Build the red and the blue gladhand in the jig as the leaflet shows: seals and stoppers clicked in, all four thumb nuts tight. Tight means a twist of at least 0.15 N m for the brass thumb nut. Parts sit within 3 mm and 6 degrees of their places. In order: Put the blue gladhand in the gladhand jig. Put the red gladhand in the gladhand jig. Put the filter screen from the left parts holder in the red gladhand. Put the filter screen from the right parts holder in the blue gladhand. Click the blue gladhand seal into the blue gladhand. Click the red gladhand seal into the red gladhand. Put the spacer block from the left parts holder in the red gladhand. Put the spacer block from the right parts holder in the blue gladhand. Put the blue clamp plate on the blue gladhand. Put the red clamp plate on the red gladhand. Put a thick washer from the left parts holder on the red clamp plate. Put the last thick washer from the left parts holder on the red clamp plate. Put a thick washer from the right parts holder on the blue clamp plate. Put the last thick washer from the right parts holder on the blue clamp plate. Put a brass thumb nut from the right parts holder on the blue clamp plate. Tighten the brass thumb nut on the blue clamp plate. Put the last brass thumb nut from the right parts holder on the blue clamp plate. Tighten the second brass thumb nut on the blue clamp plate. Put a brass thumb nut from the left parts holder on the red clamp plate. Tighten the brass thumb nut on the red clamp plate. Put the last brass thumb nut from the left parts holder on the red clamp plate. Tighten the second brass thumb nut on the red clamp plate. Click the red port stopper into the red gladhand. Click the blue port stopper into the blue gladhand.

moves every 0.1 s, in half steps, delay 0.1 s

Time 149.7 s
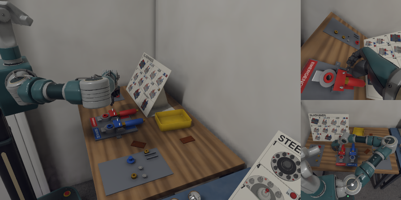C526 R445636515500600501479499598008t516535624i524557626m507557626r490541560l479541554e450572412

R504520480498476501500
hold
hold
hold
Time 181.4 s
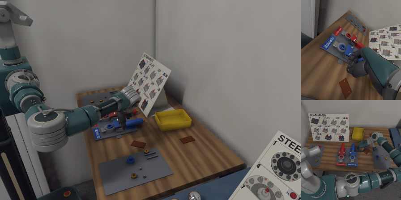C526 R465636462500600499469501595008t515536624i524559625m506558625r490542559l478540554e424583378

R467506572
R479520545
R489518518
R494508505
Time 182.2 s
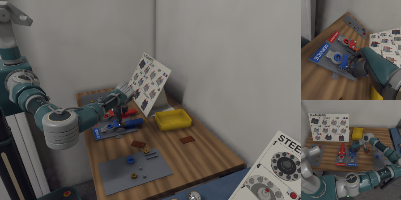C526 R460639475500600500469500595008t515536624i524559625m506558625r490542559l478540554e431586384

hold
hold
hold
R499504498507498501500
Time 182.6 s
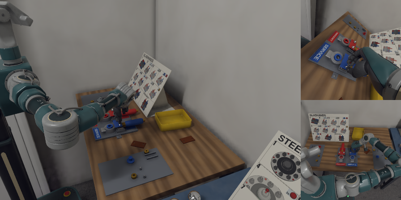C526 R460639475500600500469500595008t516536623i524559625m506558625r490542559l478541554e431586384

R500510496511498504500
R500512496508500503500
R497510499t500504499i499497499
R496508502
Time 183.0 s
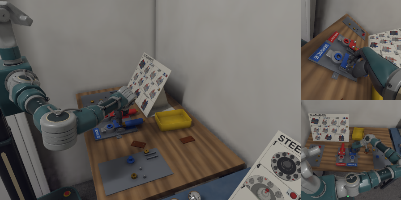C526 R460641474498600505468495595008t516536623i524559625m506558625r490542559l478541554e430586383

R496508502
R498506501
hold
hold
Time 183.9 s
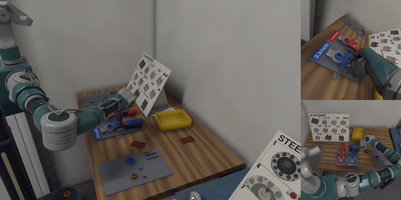C526 R460642475498600505468495595010t515535624i524560625m506558625r490542559l478541554e430586383

Rt500498500i500503500m500503500
Rt500497500i500503500m500503500
Rt500495500i500504500m500506500r500500502l500500502
Rt500495500i500504500r500498503
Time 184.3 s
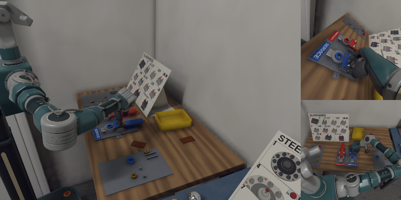C526 R460642475498600505468495595016t515532624i524563625m506562625r490542559l478541554e430586383

Rm500504500r500498504
Rr500498503l500500502
Rt500499500r500500502
R496496502r500500502
R496494502l500500501
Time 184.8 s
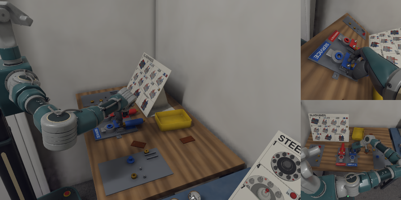C526 R460642475498600505468495595024t515527624i524566625m506567625r490540564l478541557e430586383

R498492501r500500502
R499482494l501498502
R503460483500498500500
R508456459l501499501
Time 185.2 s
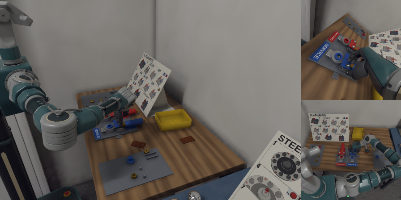C526 R461641474498600505468495595025t515527624i524567625m506567625r490540566l478540558e430586383

R517472428499498498500
R524492405497496499500
R527500397
R527504397497496499500
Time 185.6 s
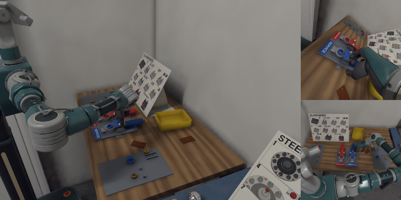C526 R464635462499600504466496594025t515527624i524567625m506567625r490540566l479539559e423583377

R527506397e468492477
R527504397497498499500e475496483
R527504397498498501500e481498487
R527504397497496499500e486498489
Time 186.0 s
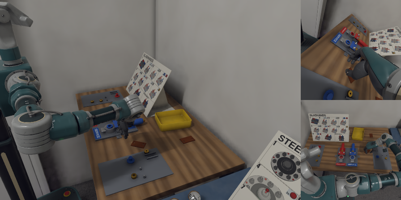C526 R470636441499600503465497593025t515527624i524567625m506567625r490540566l479539559e417580373

R527504397497496499500
R527504397497496499500
R526504398
R525510402496498500500
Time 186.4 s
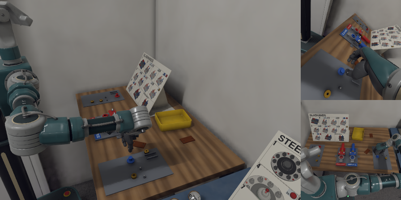C526 R476637420499600503462497593025t515527624i524567625m506567625r490540566l479539559e414580371

R524520408496496500500
R518532430
R510540460497498499500
R502534486
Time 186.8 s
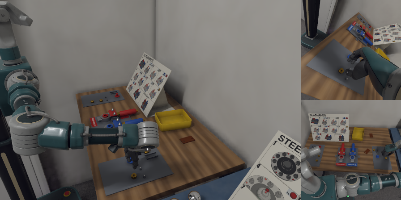C526 R481641401499600501461498592025t515527624i524567625m506567625r490540566l479539559e416580373

R499518498
R496504502
hold
hold
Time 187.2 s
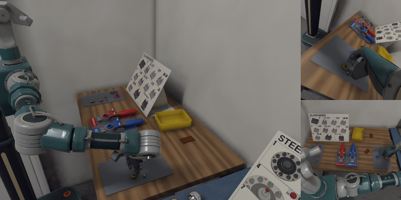C526 R482645399500600500460499592025t515527624i524567625m506567625r490540566l479539559e417581373

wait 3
R496516502t500498500i500502500m500502500
R496532500
R496538500i500502500
R496528502t500499500
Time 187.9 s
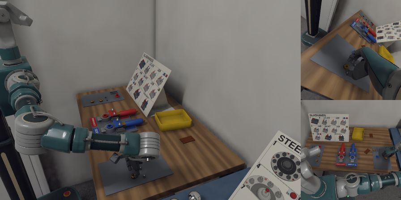C526 R482649399500600500460500592027t515526624i524568625m506568625r490540566l479539559e418581374

R496514502
hold
hold
Rt500504500i500495500m500495500
hold
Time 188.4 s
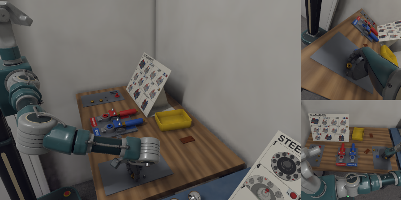C526 R482652399500600500460500592029t515525624i524569625m506569625r490540566l479539559e418582374

Ri500495500m500495500
Rt500503500i500495500m500495500
Rt500503500i500495500m500495500
Rt500503500i500495500m500495500
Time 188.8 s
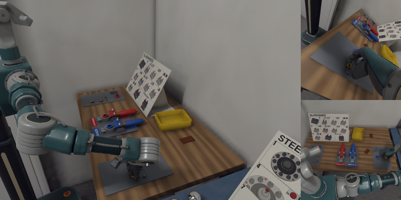C526 R482652399500600500460500592019t515529624i524563625m506562625r490540566l479539559e418582374

Rt500499500i500494500m500498500
Rt500504499i499498499m500498499r500500499
Rt501511497i499497498m500496498r500500497l500500498
Rt502516495i499496497m500495497
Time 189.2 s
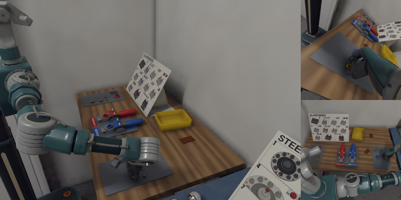C526 R482652399500600500460500592016t515528624i524559626m506559626r490540566l479539559e418582374

Ri499494498r500500497l501500497
Rt501513496i499493498m500494497r500500497
Rt501512497i498492498r500500497l501501498
Rr500500497l500500498
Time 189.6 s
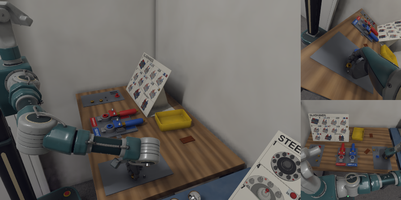C526 R482652399500600500460500592013t515532623i524560625m506559625r490540562l479539556e418582374

R495484504500488500500
R493458510500470500500r500501497l500500498
R489442529499452498500
R481444559499440498500
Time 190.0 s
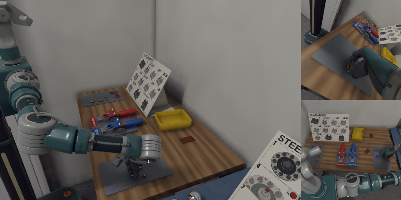C526 R481649400500600500452500588013t515531624i524560625m507559625r490540559l479540554e419582375

R473458585500436500500t501513496r500501498l500501498
R468474598498436501500
R466484604498436501500
R465488606500436500500r499501499l500501499
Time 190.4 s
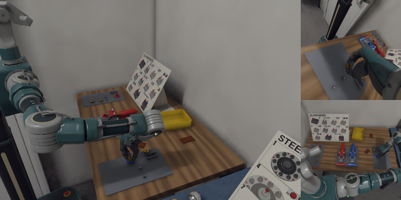C526 R477641414501600500421500561013t515531624i524560625m507559625r490541557l478541552e424583378

R465486606501438502500
R465486606501438502500
R465486606500438500500e557508557
R465488606500438500500
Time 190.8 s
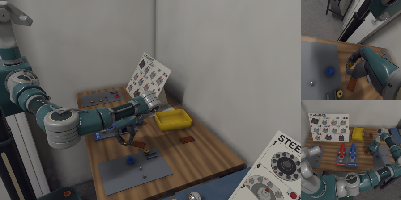C526 R471638436500600500402500521013t515531624i524560625m507559625r490542556l478542551e433586386

R465486606500438500500
R464488607500438500500
R465488606500438500500e556490589
R464488604500438500500e552472595
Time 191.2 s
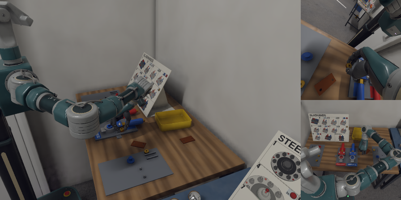C526 R464636457500600500403500478013t515531624i524560625m507559625r490542556l478542551e445588400

R466486604500438500500e549462601
R464488603500440500500
R470498587500444500500
R479512560500452500500e517470571
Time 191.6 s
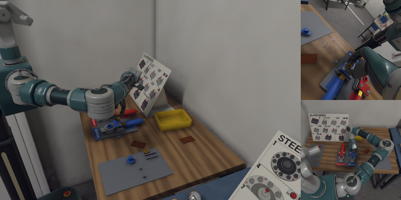C526 R458634478500600500421500439013t515531624i524560625m507559625r490542556l478542551e454582421

R489520529500468500500e509470542
R494512511e503480521
R496504502500496500500e501496506
hold
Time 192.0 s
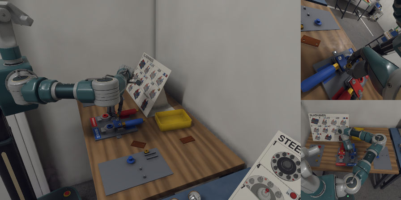C526 R455637486500600500438500422013t515531624i524560625m507559625r490542556l478542551e457578431

hold
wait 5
R496500502
R497506503497500499500
R499510503496500500500
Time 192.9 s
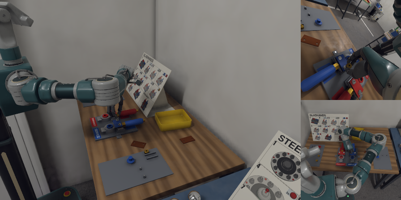C526 R455637486500600500438500422013t515531624i524560625m507559625r490542556l478542551e457578432

R499512503496500500500e502496514
R499510503497500499500e501490506
R499508503e501490506
R498508501e500490504
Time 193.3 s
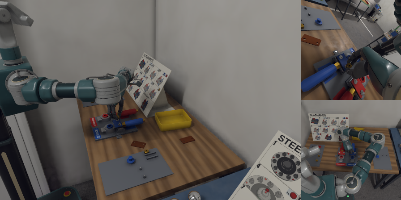C526 R455639486500600497438498422013t515531624i524560625m507559625r490542556l478542551e457577433

R498508501e500490504
R498508501e499486503
R498506501e500490504
R498504501e500492504
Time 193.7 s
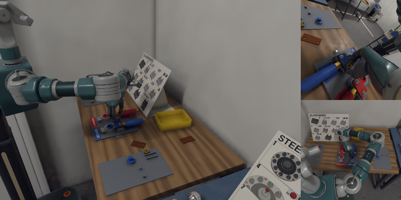C526 R455641486500600497438498422013t515531624i524560626m507559625r490542556l478542551e457575434

R498500501e500506496
hold
hold
hold
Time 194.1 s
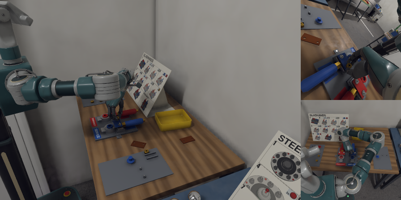C526 R455641487500600497438498422013t515532624i524560626m507559625r490542556l478542551e457574434

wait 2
R498500501500476500500e500482513
R497500499500454500500e499472522
R496498502499444498500e498470521
R498500501497450499500i499492497m499495498r500501500e498470519
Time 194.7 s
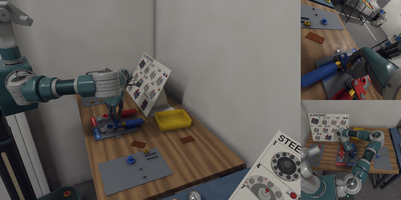C526 R455641486500600497450498413013t515532624i523560626m507559625r490542556l478542551e457571436

R498498501498466501500
R498498501t498512496m500497499
hold
hold
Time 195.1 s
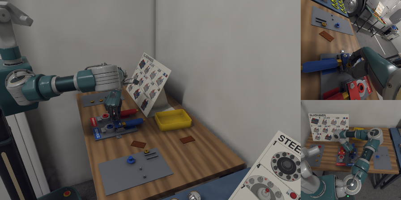C526 R455641487501600497473497404012t517532624i524561626m506558624r490543556l478542551e456568439

R498500501501524497500e499498494
R498500501501550497500
R500500500502580499500
R500500500501598502500e498514468
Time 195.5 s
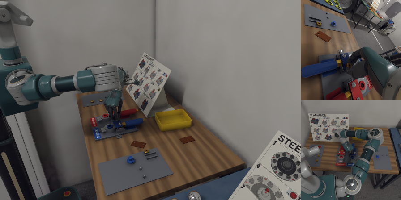C526 R455641487501600497452498412013t515532623i524560625m506559625r490543556l478542551e456569437

R500500500502610499500t500510498i499493498
R500500500502614499500t502512497i499493498m499494498e490510441
R499500498502614499500
R501500497502614499500
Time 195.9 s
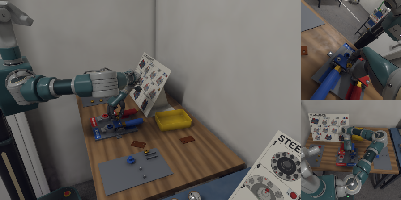C526 R456641487499600497408498460013t513532624i525559625m506560625r490543556l478542551e455570429

R501500497502614499500e471512408
R501500497502614499500
R500500496502614499500
R498502496502614499500t504511497i498492497e444512398
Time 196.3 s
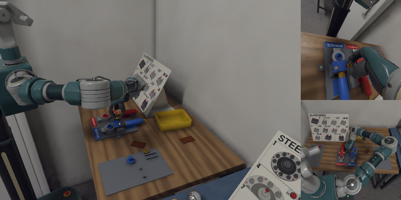C526 R456641486497600499407498536013t513533624i525560626m505560626r490543556l478542551e450572412

R498502496501614497500
R498502496501612497500
R497502497501602497500
R497502497501592497500
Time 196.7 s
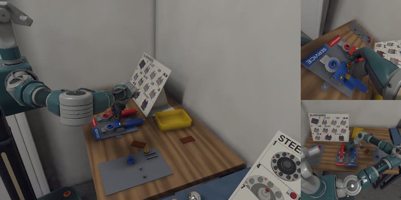C526 R456641486497600501460498591012t514533624i525561626m505560626r490543556l478542551e439575393

R495502498501584497500t503509497i497490497m500493497
R496502500501580497500
R494502501501578497500
R496502500499578498500
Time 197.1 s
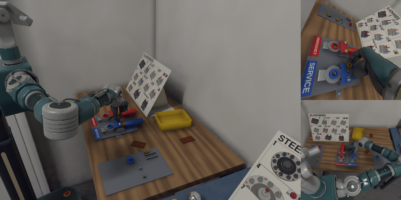C526 R456641486498600503519498598012t515533624i524561626m505559625r490543556l478542551e431579384

R494502501499580498500
R494504501499582498500
R494502501501586497500e536500534
R496502500499594498500t501511497m501496499
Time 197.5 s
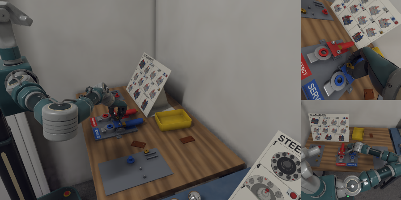C526 R456641486499600503567498574012t515533624i524561626m505559625r490543556l478542551e432579385

R494502501499602498500
R495502503499610498500e581482614
R495502503499612498500
R495500503497614499500e566488633
